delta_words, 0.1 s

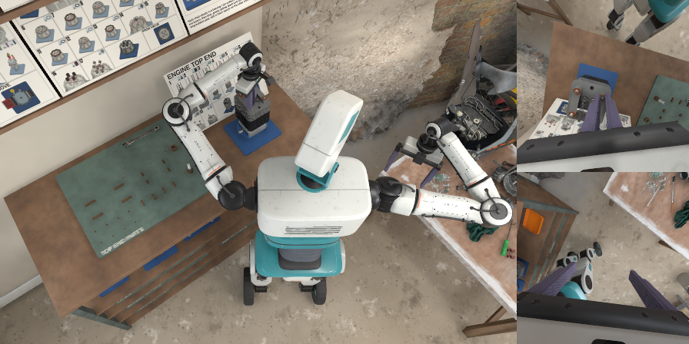R 569 1286 635, -10 98 -18, 87 0 -49, 128. L -7 1203 896, 0 100 0, -50 0 -86, 12. Base. Camera 1465, 2 89 45, 100 -2 0

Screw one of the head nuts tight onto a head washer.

R near 1 L up 1 near 2 cw 28 close 12 B500500500
